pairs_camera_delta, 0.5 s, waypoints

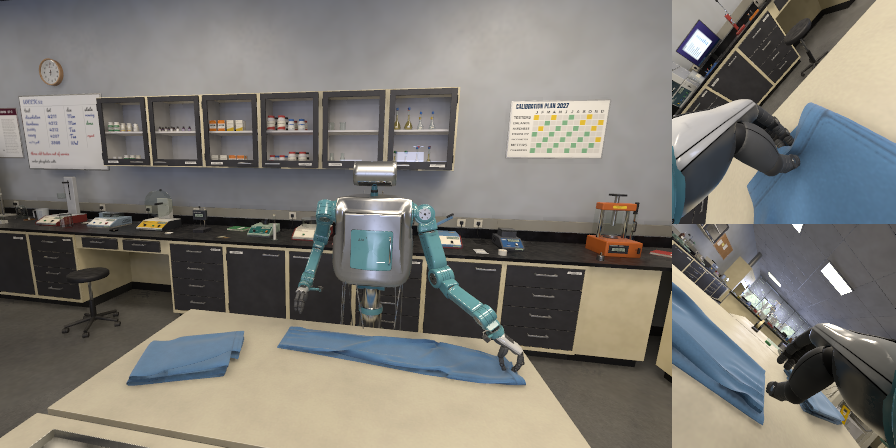R -178 418 1531, -13 86 -49, -13 -50 -85, 32, tips 15 23 124, 21 70 125, 4 70 125. L 674 561 1219, -1 98 18, -95 -7 29, 17, tips 15 -28 125, 21 -58 126, 4 -62 126. Base. Camera 778, 1 -98 -18

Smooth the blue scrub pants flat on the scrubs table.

R: position x=+0 y=+0 z=+0 grip=-1 thumb thumb_x=+0 thumb_y=+0 thumb_z=+0 index index_x=+0 index_y=+0 index_z=+0 middle middle_x=+0 middle_y=+0 middle_z=+0 | L: position x=-5 y=+0 z=+2 grip=-17 thumb thumb_x=+0 thumb_y=-11 thumb_z=+0 index index_x=+0 index_y=+11 index_z=-1 middle middle_x=+0 middle_y=+11 middle_z=-1
